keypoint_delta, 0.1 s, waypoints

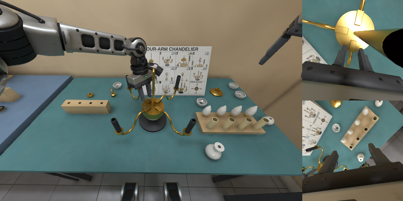R 355 127 253, 9 97 22, 77 7 -63, 80. L -23 328 344, 15 98 -15, -72 0 -70, 30. Base. Head 0 46. Camera 474, 0 72 70, 100 0 0

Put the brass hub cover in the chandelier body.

R506532524520497498496495526 L490470510503500503497500497 B500500500 E501499
